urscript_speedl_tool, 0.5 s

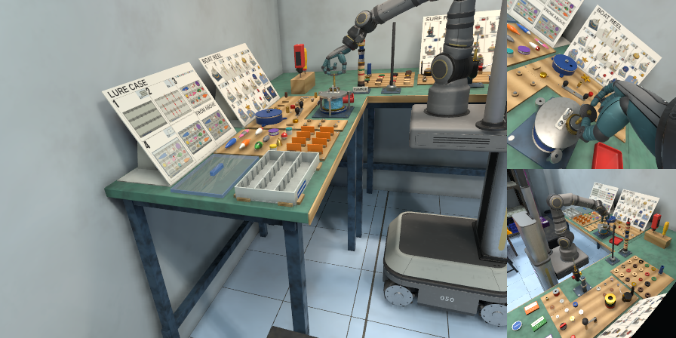R 278 283 1399, -11 98 -19, -92 -3 39, 15, tips 14 19 91, 15 57 92, 5 37 57. Base. Camera 1223, -5 42 91, 99 11 0

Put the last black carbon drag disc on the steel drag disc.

speedl(in_tool([-0.017, -0.003, 0.067, 0.00, 0.00, 0.00]), a=5)
rq_move(207)
set_thumb([0.001, -0.005, 0.002])
set_index([-0.001, 0.011, 0.004])
set_middle([0.000, 0.000, 0.000])
set_base([0.000, 0.000, 0.000])
